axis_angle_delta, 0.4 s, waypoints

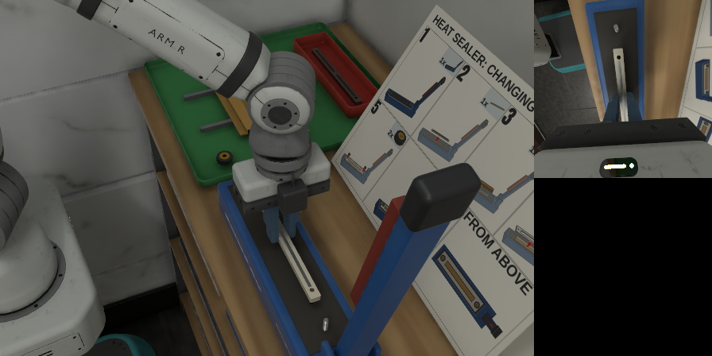R 412 -220 94, 0 0 -100, 99 -11 0, 13. Base. Camera 157 -687 717, 32 63 -70, 89 -46 -1

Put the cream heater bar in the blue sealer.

position: 0.0 0.0 -0.6; rotation: -0.83 -0.51 -0.21 0.1; gripper: 0.0
base: 0.0 0.0 0.0
